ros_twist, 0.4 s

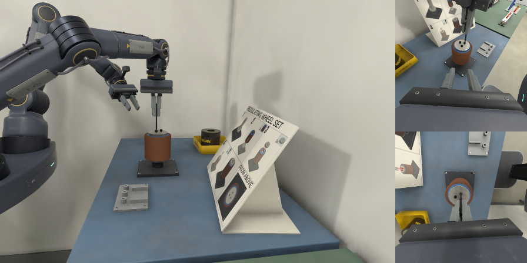R 539 72 224, 0 0 -100, -99 -11 0, 4. L 445 222 223, 45 -65 -61, -82 -57 0, 30. Base. Camera 520 -819 363, 19 96 -23, 98 -19 4

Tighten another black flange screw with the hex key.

right_twist: {linear: {x: -0.011, y: -0.007, z: -0.001}, angular: {x: 0.00, y: 0.01, z: 2.14}}
right_gripper: {position: 0.000}
left_twist: {linear: {x: 0.000, y: 0.000, z: 0.000}, angular: {x: 0.00, y: 0.00, z: 0.00}}
left_gripper: {position: 0.030}
cmd_vel: {linear: {x: 0.000, y: 0.000}, angular: {z: 0.000}}
